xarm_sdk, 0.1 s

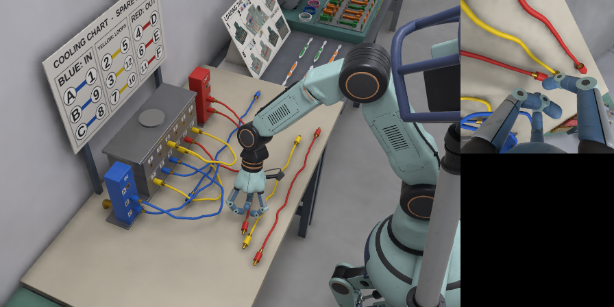R 399 130 905, -7 33 -94, -19 92 34, 27, tips 0 28 102, 16 8 132, -16 9 132. Base. Camera 89 896 2014, 30 -63 -72, -91 -42 -1
arm.set_servo_cartesian([399.0, 130.1, 904.9, 160.2, -0.1, -168.3])
arm.set_gripper_position(159)
arm.move_thumb(0.0, 28.2, 102.3)
arm.move_index(15.6, 8.5, 132.3)
arm.move_middle(-15.6, 8.8, 132.3)
base.move(0.0, 0.0, 0.0)

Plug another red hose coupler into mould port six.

arm.set_servo_cartesian([402.1, 130.5, 880.9, 160.2, 0.0, -168.3])
arm.move_thumb(0.0, 27.8, 102.3)
arm.move_index(15.9, 8.6, 132.4)
arm.move_middle(-15.8, 9.0, 132.4)
base.move(0.1, 0.1, 0.0)
